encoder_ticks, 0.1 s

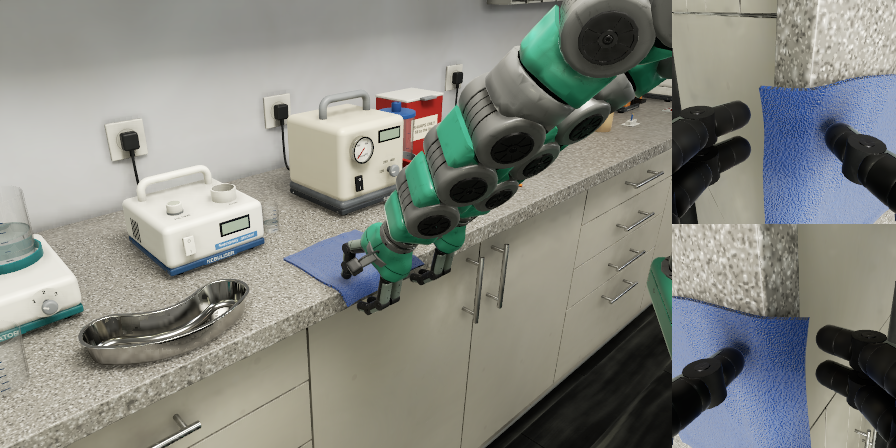R joints -27 8 -17 27 -5 11 -100, 591 -7 7, 49 -29 -82, -71 42 -57, 41, tips 0 -32 145, 12 26 146, -12 26 146. L joints -5 7 7 30 29 4 118, 654 112 8, 49 -29 -82, 71 -42 57, 43, tips 0 33 146, 12 -27 146, -12 -27 146. Camera 426 856 473, 31 -86 -41, -94 -33 -2
1741,2139,1857,2359,1988,2173,905,41,0,-32,145,12,26,146,-12,26,146,1992,2127,2131,2388,2378,2089,3393,43,0,33,146,12,-27,146,-12,-27,146

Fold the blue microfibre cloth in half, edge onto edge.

1742,2138,1858,2359,1986,2173,904,33,0,-27,145,12,21,146,-12,21,146,1990,2127,2129,2388,2381,2090,3395,34,0,28,146,12,-22,146,-12,-22,146
